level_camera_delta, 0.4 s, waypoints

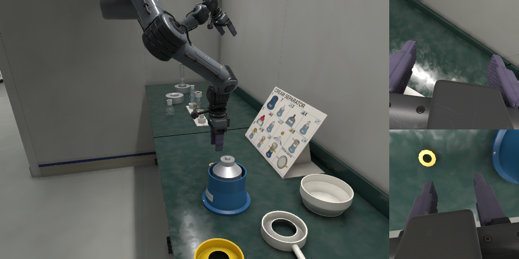R 80 501 966, 0 100 0, 23 0 -97, 49. L 197 141 1705, 54 75 37, 58 -2 -81, 94. Base. Camera 642, -1 41 91, 100 2 0

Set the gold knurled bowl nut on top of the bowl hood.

R490593554500499500500 B500500500
